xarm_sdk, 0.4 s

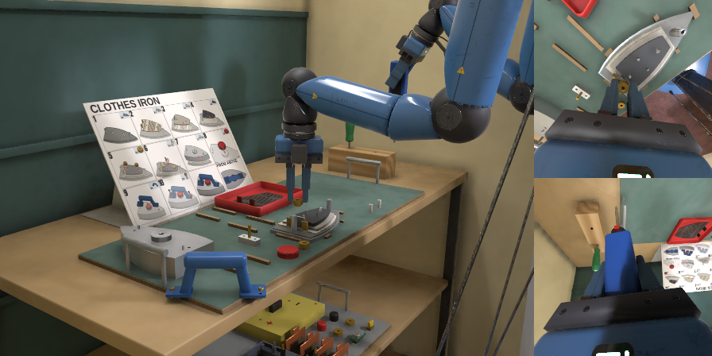R 463 -280 289, 50 8 -86, -17 99 0, 46. L 449 204 91, 0 0 -100, -83 -56 0, 19. Base. Camera -165 1154 427, 57 -78 -26, -81 -59 1
right.set_servo_cartesian([462.7, -279.6, 289.1, -179.9, 30.2, -170.1])
right.set_gripper_position(417)
left.set_servo_cartesian([448.7, 203.7, 91.4, -179.9, -0.1, -56.1])
left.set_gripper_position(174)
base.move(0.0, 0.0, 0.0)

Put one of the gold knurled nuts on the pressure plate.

right.set_servo_cartesian([462.2, -279.5, 290.2, -179.9, 30.2, -170.1])
right.set_gripper_position(327)
left.set_servo_cartesian([442.2, 191.8, 83.9, -180.0, -0.1, -16.1])
left.set_gripper_position(0)
